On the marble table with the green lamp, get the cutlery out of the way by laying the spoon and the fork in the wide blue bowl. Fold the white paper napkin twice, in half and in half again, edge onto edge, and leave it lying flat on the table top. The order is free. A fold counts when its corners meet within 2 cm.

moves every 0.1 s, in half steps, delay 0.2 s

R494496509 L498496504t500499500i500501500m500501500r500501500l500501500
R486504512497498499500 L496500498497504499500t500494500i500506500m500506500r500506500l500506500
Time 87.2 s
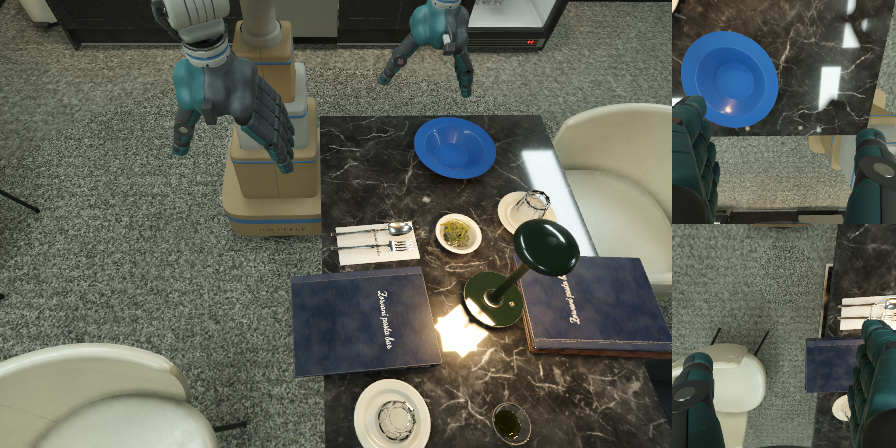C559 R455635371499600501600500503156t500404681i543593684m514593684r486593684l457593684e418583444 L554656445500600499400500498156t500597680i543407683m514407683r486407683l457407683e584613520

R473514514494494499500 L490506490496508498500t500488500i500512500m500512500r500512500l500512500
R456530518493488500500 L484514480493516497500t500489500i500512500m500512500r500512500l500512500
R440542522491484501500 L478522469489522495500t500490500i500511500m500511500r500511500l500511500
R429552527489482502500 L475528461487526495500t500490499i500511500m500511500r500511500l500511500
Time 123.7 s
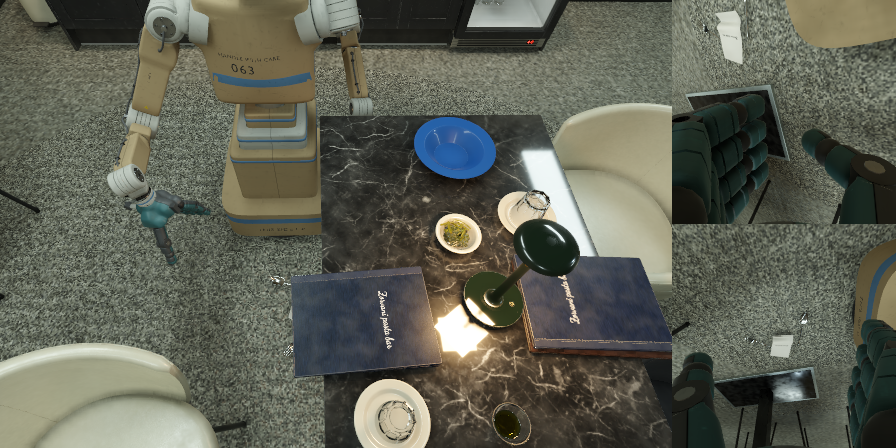C559 R380786411530595493523500597156t500404681i543593684m514593684r486593684l457593684e344744494 L527813489501586448522550584039t500534680i543469684m514469684r486469684l457469684e513717597

L489492452503530483500
L489494452503530483500
L487494453503532483500
L488494455503532483500
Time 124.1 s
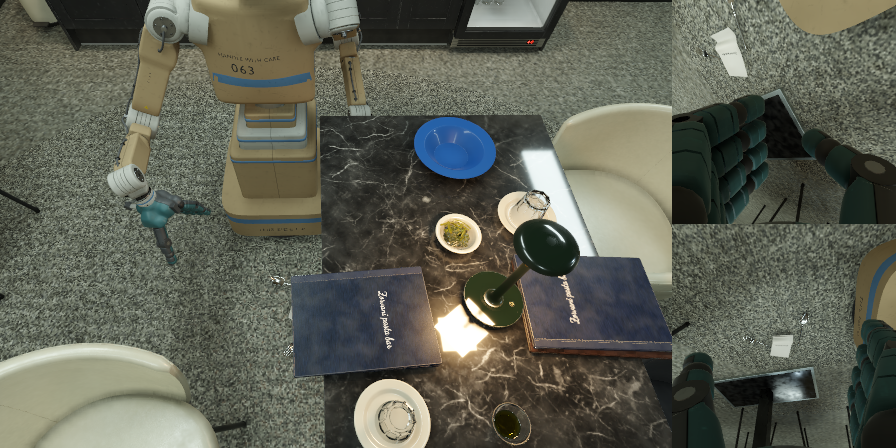C559 R380786411530595493523500597156t500404681i543593684m514593684r486593684l457593684e344744494 L524812479500587450547544576039t500534680i543469684m514469684r486469684l457469684e513726591

L486494456503530483500
L484494455503530483500
L480494450506532484500
L480494446508532487500
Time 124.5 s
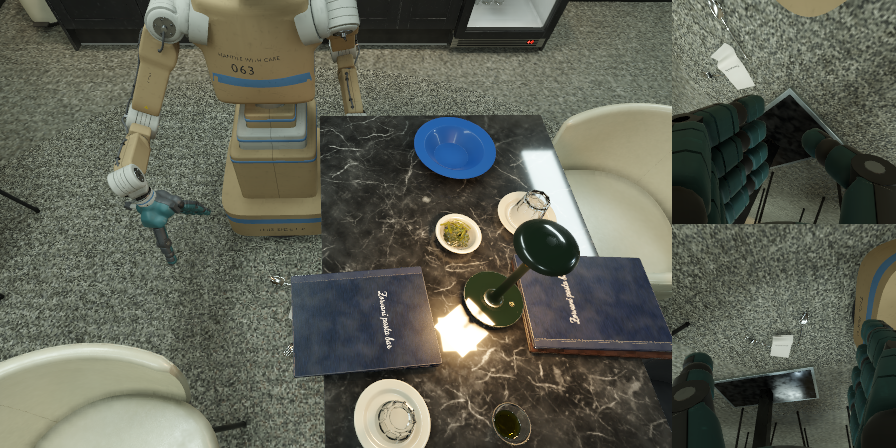C559 R380786411530595493523500597156t500404681i543593684m514593684r486593684l457593684e344744494 L521811469501588452569534563039t500534680i543469684m514469684r486469684l457469684e511734582

L477494443509532489500
L476496444509532489500
L473496443509532489500
L471496444510534490500
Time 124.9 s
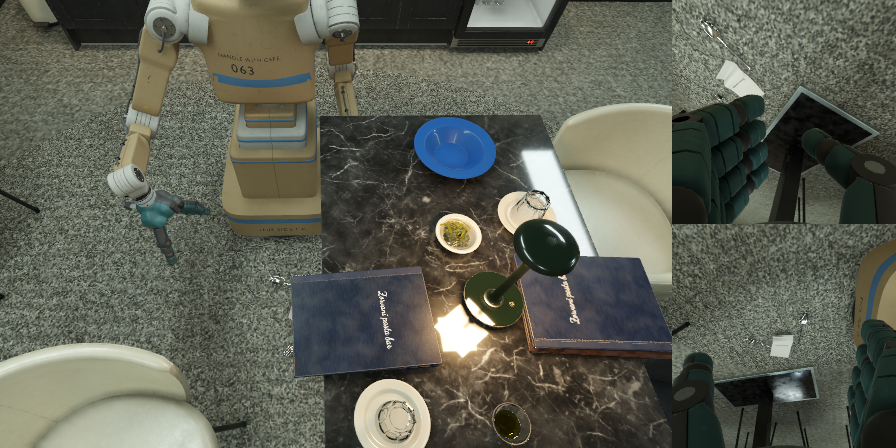C559 R380786411530595493523500597156t500404681i543593684m514593684r486593684l457593684e344744494 L516810457499590457586522545039t500534680i543469684m514469684r486469684l457469684e508743570

L471496444510534490500
L471498444509532489500
L471498444509532489500
L470496446509532489500
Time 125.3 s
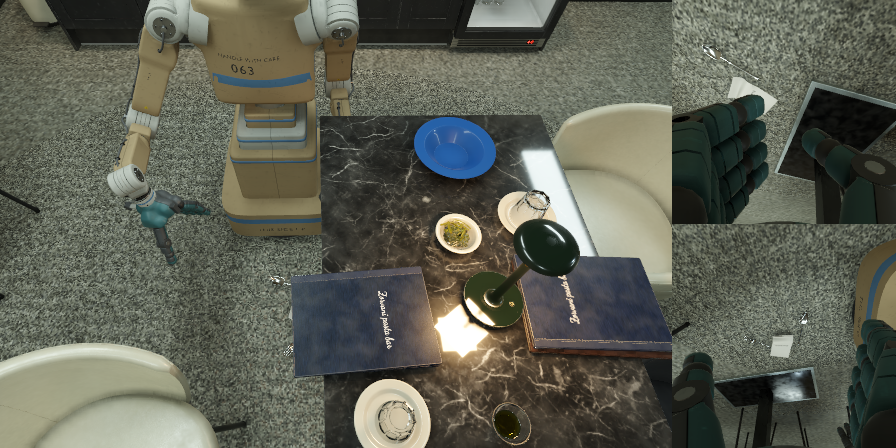C559 R380786411530595493523500597156t500404681i543593684m514593684r486593684l457593684e344744494 L510810445497594465597511523039t500534680i543469684m514469684r486469684l457469684e506751553

L471496444509532489500
L471496444509532489500
L472496446509530492500
L473496451509528492500
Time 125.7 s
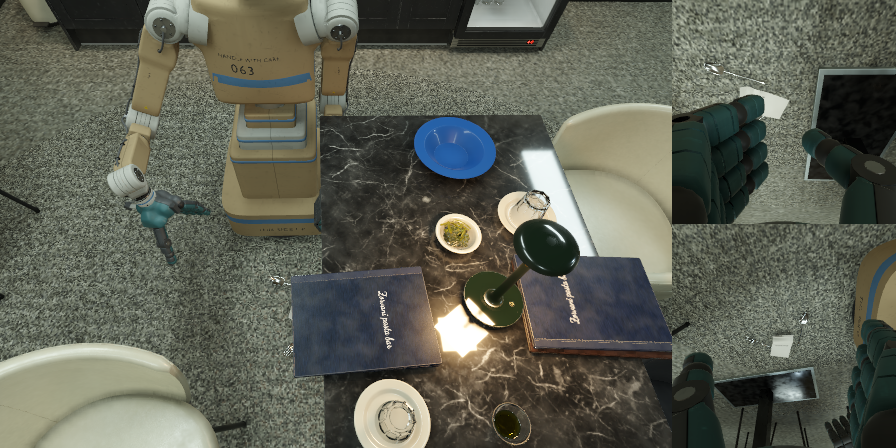C559 R380786411530595493523500597156t500404681i543593684m514593684r486593684l457593684e344744494 L503810433498596472600501499039t500534680i543469684m514469684r486469684l457469684e501755536

L478496462507524493500
L485496474504516495500
L494496487501508497500
hold
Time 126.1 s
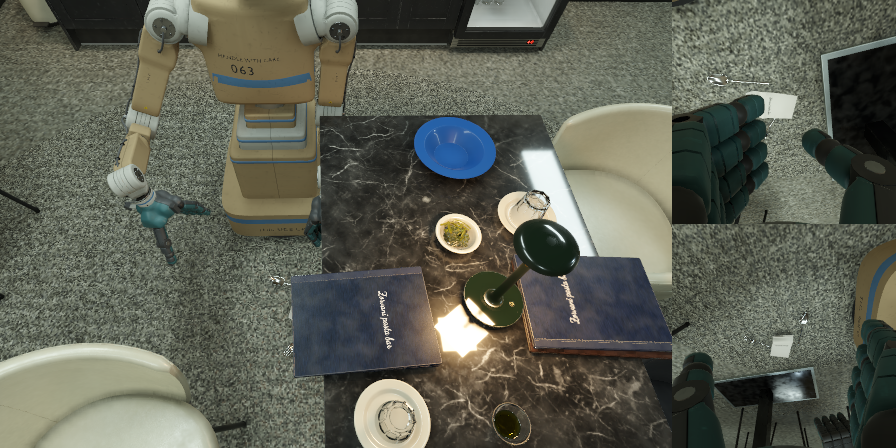C559 R380786411530595493523500597156t500404681i543593684m514593684r486593684l457593684e344744494 L498810423500598479598495479039t500534680i543469684m514469684r486469684l457469684e498756521

hold
L501498502
R501506502e502510496 L501508502e504510495
R501522502e499524496 L501524504e504524495
R501540504e498538497 L501540504503500501500e504538495
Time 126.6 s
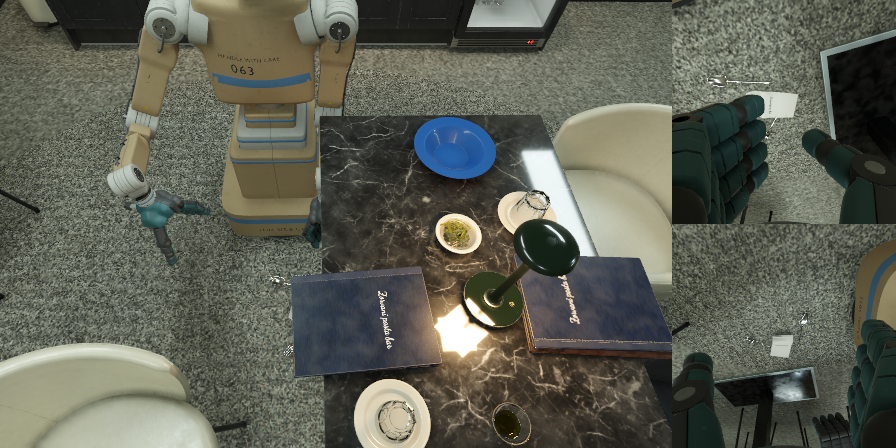C559 R380786412530595493523500597156t500404681i543593684m514593684r486593684l457593684e344743494 L497810422500598479597495477039t500534680i543469684m514469684r486469684l457469684e497756519

R499548503e498544497 L499548503e504542495
R501548502e499544496 L501550502e502544496
R501542502500500500500e498542494 L501542502e503542498
R501534502e494540492 L502534499e502542496
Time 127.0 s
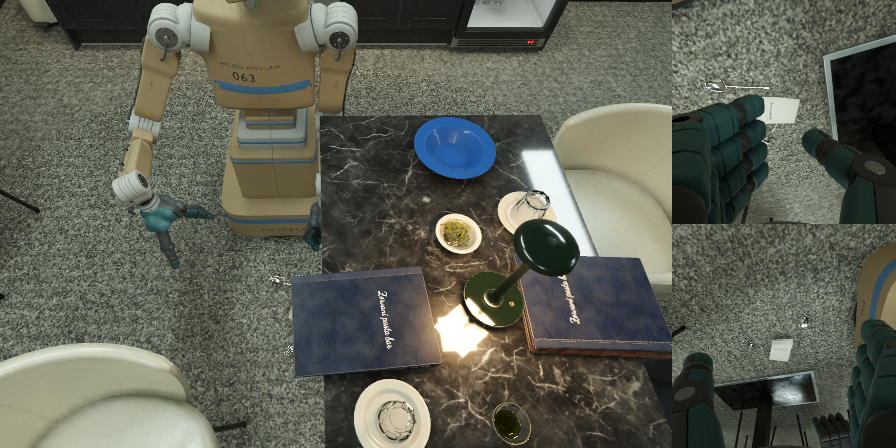C559 R380795412530595493523500597156t500404681i543593684m514593684r486593684l457593684e343751495 L497818423500598480597495477039t500534680i543469684m514469684r486469684l457469684e497763519

R502526499e489536491 L501528497497500499500e501542494
R502512499e488528489 L501514497e501536494
R500498500498500501500
R500494500
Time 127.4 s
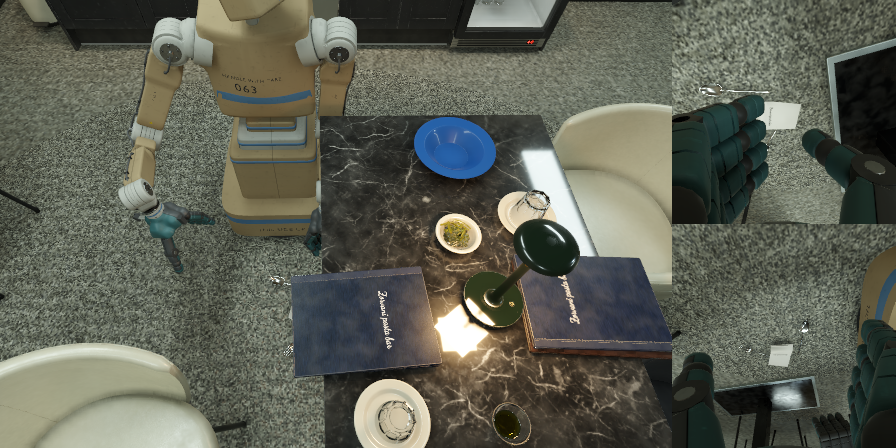C559 R380803412530595493523500597156t500404681i543593684m514593684r486593684l457593684e341759494 L497827423500598479597495477039t500534680i543469684m514469684r486469684l457469684e497772519

hold
hold
hold
L507502485501502502500
